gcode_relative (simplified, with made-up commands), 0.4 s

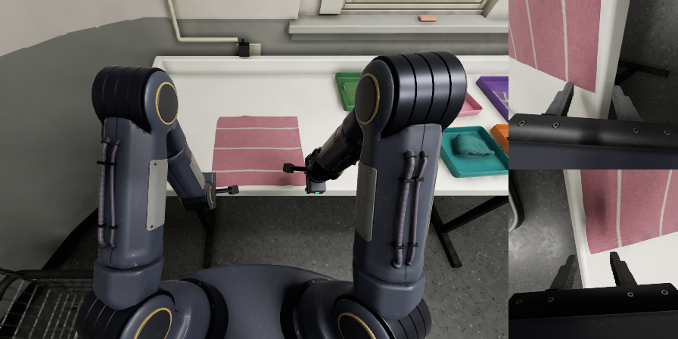R 463 -181 55, 34 0 -94, 94 0 34, 49. L 458 145 21, 59 0 -81, -81 0 -59, 57. Base. Head 0 56. Camera 44 0 748, 56 0 -83, 0 -100 0

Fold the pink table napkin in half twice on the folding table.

T1 G91 G1 X0.2 Y-0.1 Z-0.3 A0.1 B0.1 C0.2 S53.7
T2 G91 G1 X0.3 Y-0.4 Z-0.2 A0.0 B0.2 C-0.1 S60.7
